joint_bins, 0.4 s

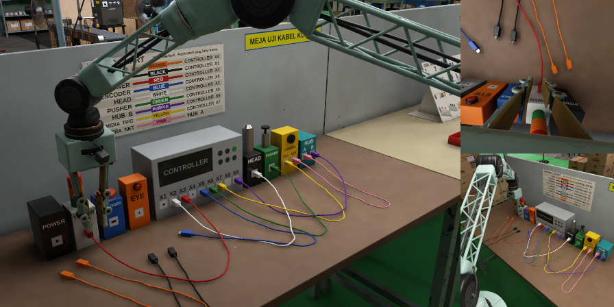R joints 50 64 57 -2 56 43, 693 -808 950, 0 -6 -100, 100 -2 0, 27. Torso joints 230. Base. Camera 1041 233 1540, -56 -74 -37, -79 61 -2

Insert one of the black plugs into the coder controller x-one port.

130 102 191 127 92 142 39 128 128 128 128
